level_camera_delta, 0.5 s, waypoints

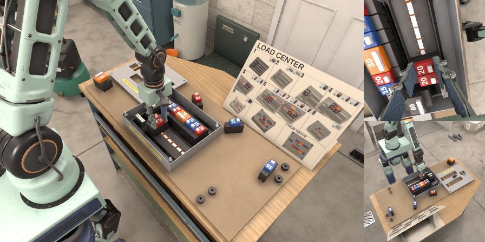R -91 685 604, 0 100 1, -75 1 -66, 37. Base. Camera 774, -1 75 66, 100 1 0

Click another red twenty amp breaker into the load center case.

R501502500500500500512 B500500500
